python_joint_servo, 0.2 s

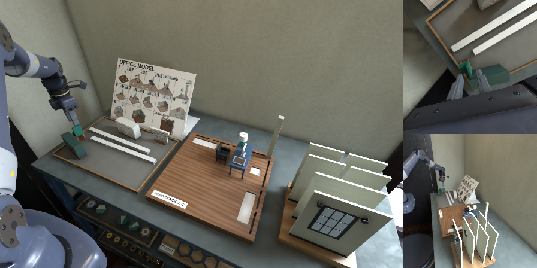R joints -40 63 54 0 63 56, 521 380 123, 0 0 -100, -29 -96 0, 32. Torso joints 537. Base. Camera 56 -373 660, 71 28 -65, 37 -93 1
arm.servo_j([-0.690, 1.095, 0.945, -0.003, 1.103, 0.984])
arm.gripper.move(0.032)
torso.move(0.537)
base.move(0.000, 0.000, 0.000)

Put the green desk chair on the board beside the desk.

arm.servo_j([-0.691, 1.121, 0.943, -0.003, 1.080, 0.985])
arm.gripper.move(0.028)
